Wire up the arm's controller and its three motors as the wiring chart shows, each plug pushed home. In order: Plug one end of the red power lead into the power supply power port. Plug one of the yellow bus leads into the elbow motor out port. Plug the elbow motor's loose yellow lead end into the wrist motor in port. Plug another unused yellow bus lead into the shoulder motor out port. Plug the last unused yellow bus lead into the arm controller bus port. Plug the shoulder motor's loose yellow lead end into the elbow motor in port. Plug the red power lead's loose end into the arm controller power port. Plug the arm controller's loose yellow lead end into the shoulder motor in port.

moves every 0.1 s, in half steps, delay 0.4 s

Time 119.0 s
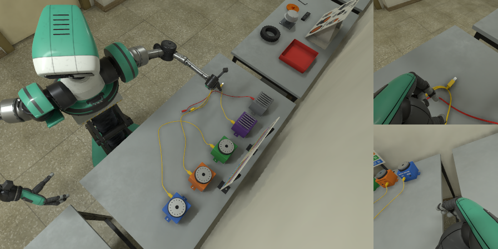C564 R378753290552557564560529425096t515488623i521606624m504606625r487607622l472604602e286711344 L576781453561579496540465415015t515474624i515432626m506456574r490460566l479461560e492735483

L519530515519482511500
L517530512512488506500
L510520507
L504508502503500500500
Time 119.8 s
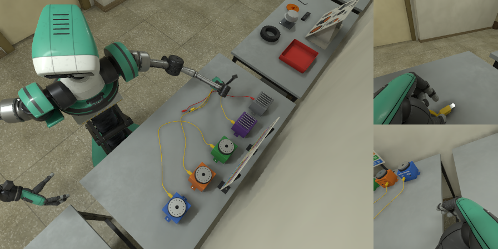C564 R378753290552557564560529425096t515488623i521606624m504606625r487607622l472604602e286711343 L583790469543582538567500426015t515474624i515432626m506456574r490460566l479461560e502742461

hold
L499500498
hold
hold
hold
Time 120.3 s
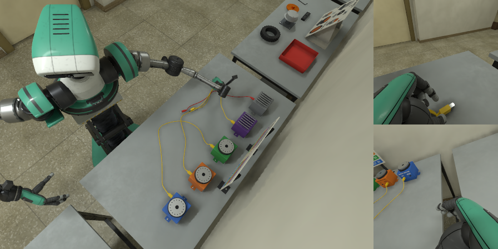C564 R378753290552557564560529425096t515488623i521606624m504606625r487607622l472604602e286711343 L583791469543582538566500425015t515474624i515432626m506456574r490460566l479461560e502742461

L506506508
L511514514498498501500
L510522513
L505528506t500497500i500503500
L501528502t500495500i500506500
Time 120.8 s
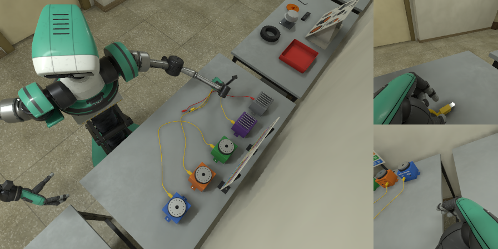C564 R378753290552557564560529425096t515488623i521606624m504606625r487607622l472604602e286711343 L583791469543582538566500425015t515474624i515432626m506456574r490460566l479461560e502742461

L501522502
L500512500t500496500i500506500
Lt500496500i500506500
Lt500496500i501506500
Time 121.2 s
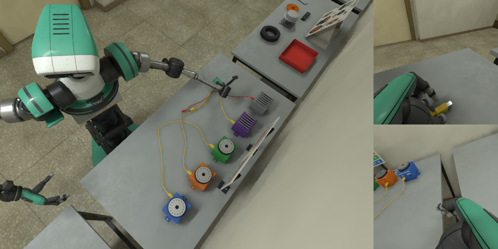C564 R378753290552557564560529425096t515488623i521606624m504606625r487607622l472604602e286711343 L584795471542582538567500426014t515473624i515432626m506456574r490460566l479461560e502743458

Lt500495500i501507500
Lt499497500i500504500
L498500501t500493498i501507497m500500499r500500499l500500499
L500486500t500487495i502513494m500500497r500500497l501500497
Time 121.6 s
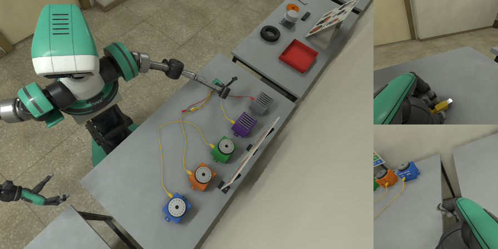C564 R378753290552557564560529425096t515488623i521606624m504606625r487607622l472604602e286711343 L584797471543582538567499426005t516468625i515440626m506456574r490460566l479461560e502743456

L501470502t501482493i503517492
L501460504492510493500t501488496i502512496m500500497r500500497l501499497
L499460506485520487500t501493498i501507498m500500497r500500497l501500497
L501460504477526483500t501492498i501508498m500500497e472456602
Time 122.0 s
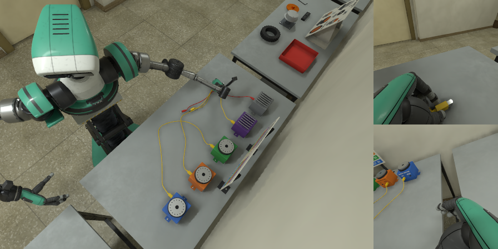C564 R378753290552557564560529425096t515488623i521606624m504606625r487607622l472604602e286711343 L584797471542582538567500426002t516466625i516443626m506456574r490460566l479461559e502743457

L504464502474526482500t502491497i502510496m500500497r500500497l500500498e475440592
L509470495473528485500t502489496i502512495m500500497r499500497l500500498e474446575
L513478490475528487500t502487496i502514495m500500497e471474555
L511486494481518492500t502485495i503514495m500500497r500499498l500499498
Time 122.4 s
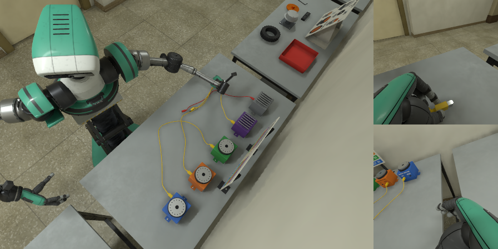C564 R378753290552557564560529425096t515488623i521606624m504606625r487607622l472604602e286711343 L585790471550582529560491421001t515466624i516443626m506456570r491460562l480461555e500741466

L504494499t501487496i502513496m500500497r500499498
Lt501492498i501508497m500500497
Lt501493498i500507497m500499498r500499499l500499499
hold
